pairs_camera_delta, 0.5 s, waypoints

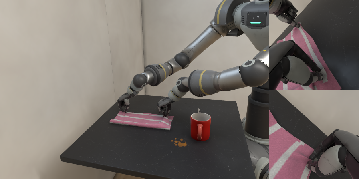R -56 119 1149, 7 94 33, -93 -6 36, 0, tips 12 34 103, 14 46 104, 6 38 53, -9 36 47, -18 35 43. L 155 132 1068, 6 94 33, 93 6 -36, 0, tips 12 -31 105, 14 -42 105, 5 -37 53, -8 -36 47, -18 -35 43. Camera 505, -6 -94 -33

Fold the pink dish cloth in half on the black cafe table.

R: position x=-7 y=+0 z=+3 grip=+25 thumb thumb_x=+1 thumb_y=-22 thumb_z=+2 index index_x=-2 index_y=+18 index_z=+2 middle middle_x=+0 middle_y=-1 middle_z=+9 ring ring_x=+0 ring_y=-3 ring_z=+8 little little_x=+1 little_y=-2 little_z=+7 | L: position x=+7 y=+2 z=-3 grip=+26 thumb thumb_x=+1 thumb_y=+18 thumb_z=-1 index index_x=-1 index_y=-26 index_z=-2 middle middle_x=+0 middle_y=+0 middle_z=+8 ring ring_x=+0 ring_y=+3 ring_z=+7 little little_x=+1 little_y=+3 little_z=+6
